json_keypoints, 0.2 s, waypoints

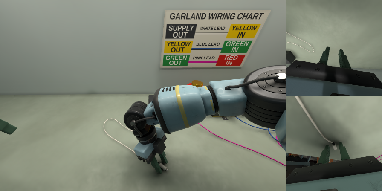R 414 -64 835, -30 -39 -87, 79 -61 0, 30. L 423 379 1022, 26 -4 -96, 17 99 0, 30. Base. Camera 220 0 1273, 82 0 -58, 0 -100 0
{"right": {"points": [450.4, -17.3, 939.6, 394.1, -49.2, 835.5, 433.7, -79.6, 835.4]}, "left": {"points": [391.9, 384.3, 1137.9, 427.3, 403.6, 1022.1, 418.9, 354.5, 1022.1]}, "base": [0.0, 0.0, 0.000]}

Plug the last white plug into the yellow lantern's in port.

{"right": {"points": [450.0, -16.7, 939.5, 405.9, -58.1, 835.4, 421.8, -70.2, 835.4]}, "left": {"points": [392.1, 384.3, 1137.5, 427.5, 403.7, 1021.8, 419.0, 354.6, 1021.7]}, "base": [0.0, -0.1, 0.000]}
